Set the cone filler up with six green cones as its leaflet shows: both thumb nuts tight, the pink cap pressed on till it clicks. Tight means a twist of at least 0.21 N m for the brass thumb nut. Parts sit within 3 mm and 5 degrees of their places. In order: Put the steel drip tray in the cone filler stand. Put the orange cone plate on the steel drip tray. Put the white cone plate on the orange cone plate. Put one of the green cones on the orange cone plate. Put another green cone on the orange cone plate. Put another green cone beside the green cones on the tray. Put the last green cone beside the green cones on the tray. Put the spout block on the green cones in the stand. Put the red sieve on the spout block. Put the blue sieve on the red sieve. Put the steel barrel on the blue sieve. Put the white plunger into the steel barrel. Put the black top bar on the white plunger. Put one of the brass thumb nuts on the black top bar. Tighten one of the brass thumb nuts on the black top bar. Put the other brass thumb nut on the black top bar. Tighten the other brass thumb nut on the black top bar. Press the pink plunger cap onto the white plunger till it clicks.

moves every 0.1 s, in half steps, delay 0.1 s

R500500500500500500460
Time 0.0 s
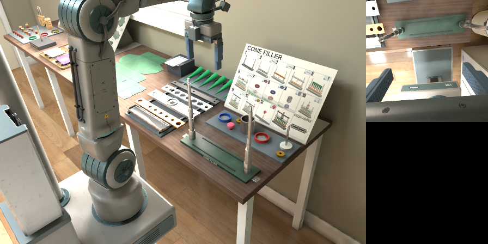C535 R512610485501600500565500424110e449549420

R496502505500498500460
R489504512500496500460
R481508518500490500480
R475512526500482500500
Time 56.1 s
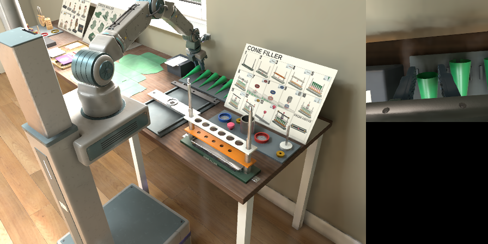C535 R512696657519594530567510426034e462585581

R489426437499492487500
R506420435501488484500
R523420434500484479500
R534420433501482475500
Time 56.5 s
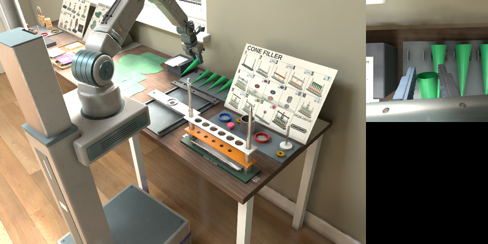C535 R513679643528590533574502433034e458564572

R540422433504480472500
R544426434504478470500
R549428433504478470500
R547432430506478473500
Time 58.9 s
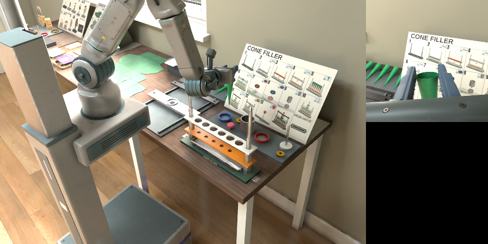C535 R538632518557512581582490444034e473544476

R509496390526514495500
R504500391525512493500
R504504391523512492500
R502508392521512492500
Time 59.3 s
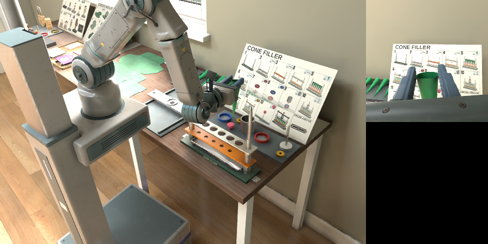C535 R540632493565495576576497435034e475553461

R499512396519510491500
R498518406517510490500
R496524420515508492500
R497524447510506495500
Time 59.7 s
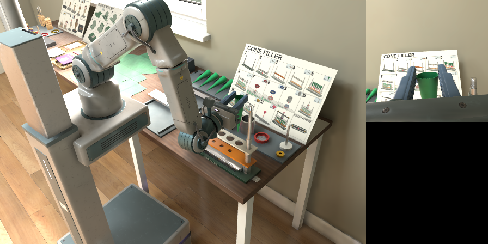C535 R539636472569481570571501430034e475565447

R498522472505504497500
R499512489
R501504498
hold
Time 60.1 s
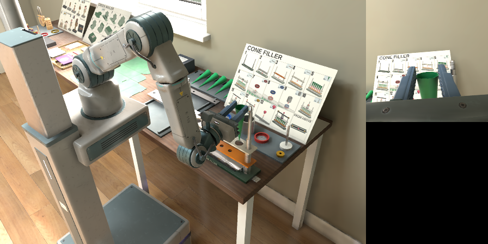C535 R539639469570478568570502428034e476569444

hold
hold
R498510499
R499522498501500498500
R499540498
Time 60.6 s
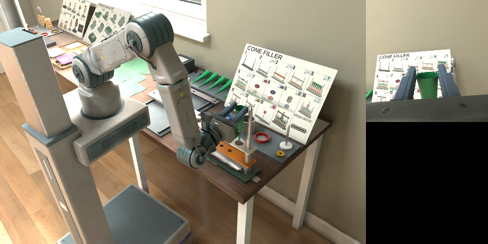C535 R539641468570478568570502429034e477571443

R500556500
R500564500e510558474
R500566500e497564462
R498566499e499562468
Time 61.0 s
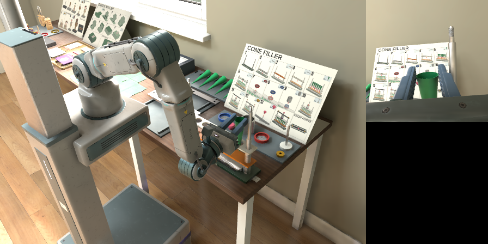C535 R539654468570477568570502429034e478584438

R500562500e506556481
R500548500
R500532500
R500522500
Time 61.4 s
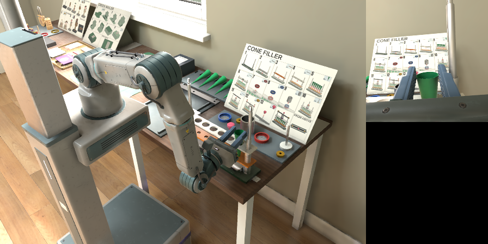C535 R539665468570477568570502429034e480594435

R500518500
R500510500
hold
hold
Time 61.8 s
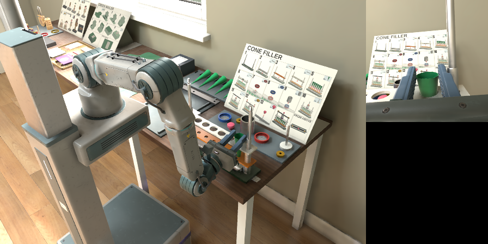C535 R539668468570477568570502429034e480596434

R498500499500500500514
R498500499500500500505
hold
hold
hold
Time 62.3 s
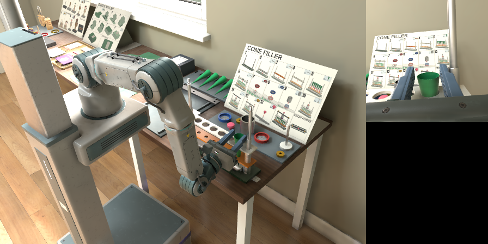C535 R539668468570477568570502429039e480596434

hold
R495488496
R490476491
R488468490
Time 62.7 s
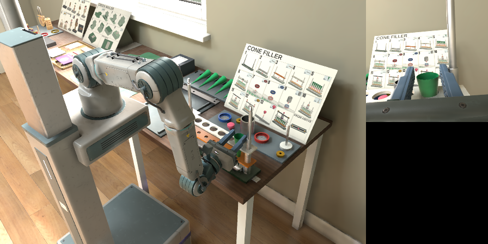C535 R538666468570477568570502428039e479594434

R488464497498498501500
R489452509492496500500
R490440526485494500500
R492432548479492502500
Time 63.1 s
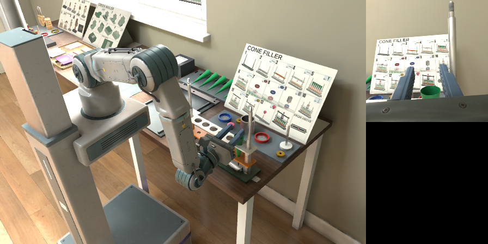C535 R535657468569481570571499430039e477581438

R495430567474490503500
R496434580470490504500
R495440588465490505500
R496450593463490504500
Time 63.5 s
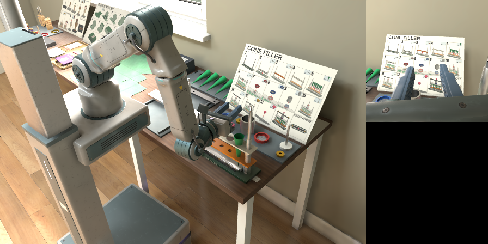C535 R534642484564498577576487436039e474557454

R499460598465492505500
R500470602465492505500
R499476604463494504500
R499484604465494505500
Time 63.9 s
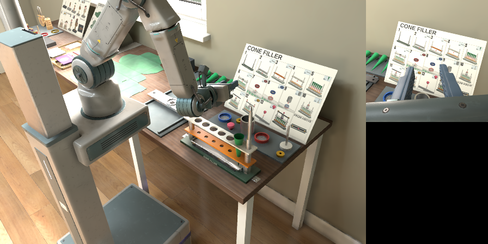C535 R534634506559521578580473446039e467540475

R500492606469494506500
R501500604471496506500
R497506605473496507500
R495510605475498507500
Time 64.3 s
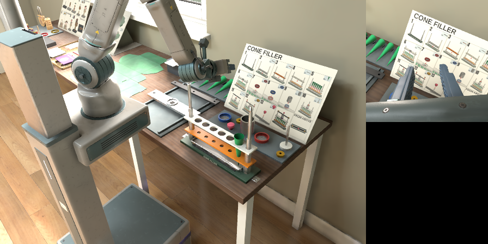C535 R534634529555541573583465457039e460532491

R497514605479498508500
R495520605481500509500
R495526603480502511500
R494530600482504513500
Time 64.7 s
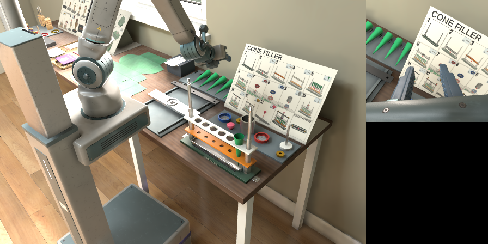C535 R533638553551556565586464463039e459530503

R494536600483506514500
R493540598485508515500
R491544595487508517500
R488550592487512517500
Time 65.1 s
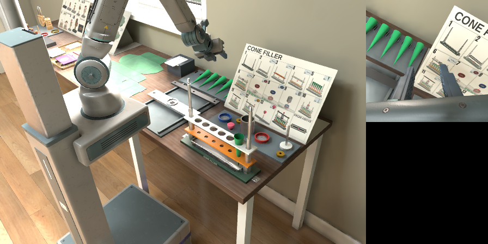C535 R532646575547569555588470463039e463534516

R488554590487514517500
R486556592489516518500
R488556586491518518500
R486556585490520520500
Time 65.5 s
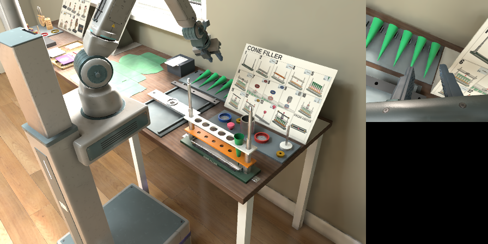C535 R529659595542580544587478456039e466541537

R483558587492520521500
R481560586494520519500
R481562586494522519500
R479560588496522520500
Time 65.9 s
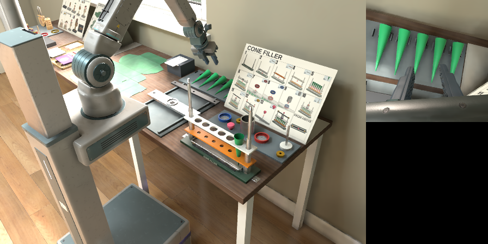C535 R526672613535588533582489444039e466553556

R478560589499520518500
R479558588501520519500
R480558584503518518500
R484554577504516516500
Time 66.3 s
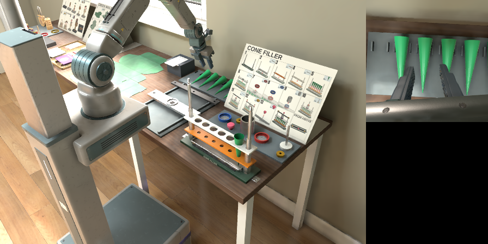C535 R521685633526593527573500431039e467569569

R492546564502512513500
R497532545502508507500
R499520527503504505500
R501508513
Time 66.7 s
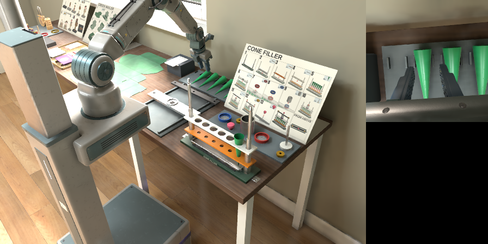C535 R519695645521594526566506426039e469581575

hold
R500500500
hold
R502500501500500500507
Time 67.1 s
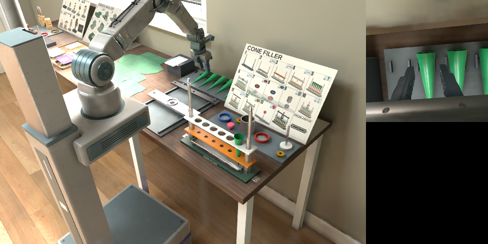C535 R519695646520594527566507426039e469581575

R507506506
R511516513
R519528522
R526534526
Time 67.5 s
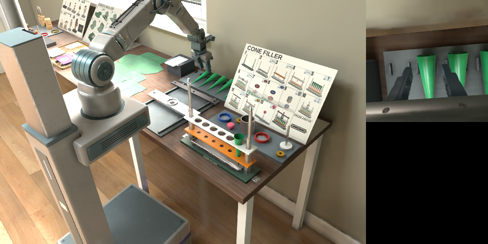C535 R521698648520594527566507425046e470587577

R522530523
R514520517
R506510508
hold
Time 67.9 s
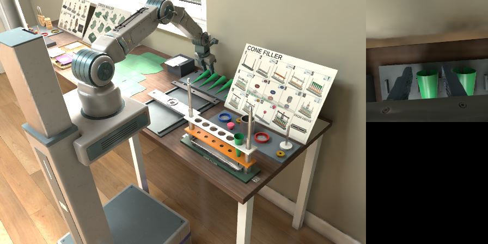C535 R525703653520594527566507426046e472595578

hold
hold
R500500500501502498496
hold
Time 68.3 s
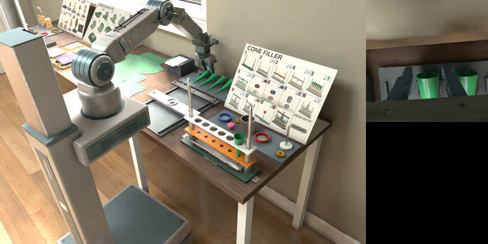C535 R526704653520594527566507425042e472595578

R500498500500500500496
hold
R500500500500500500496
hold
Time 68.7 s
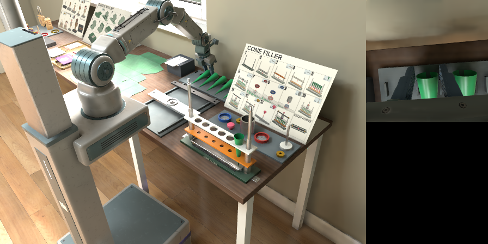C535 R526704653520594527566507425035e472595579

R500500500500500500496
hold
R501500498500500500496
hold
R500500500
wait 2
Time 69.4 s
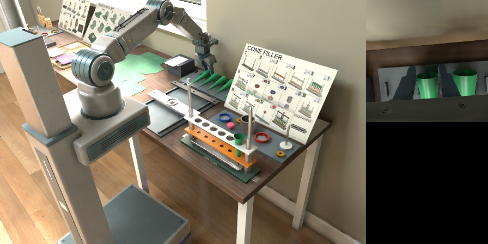C535 R526704653520594527566507425034e472595579

R493492494
R486480483
R474460467
R466442451
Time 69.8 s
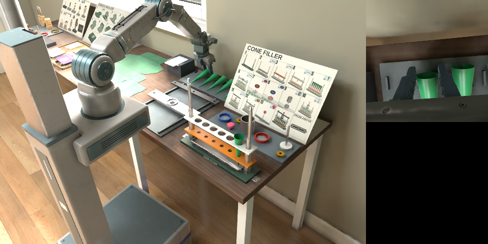C535 R522699649521594527566507425034e470587577

R468430437501498496500
R477426429502498494500
R491428424502500492500
R503428424503500490500
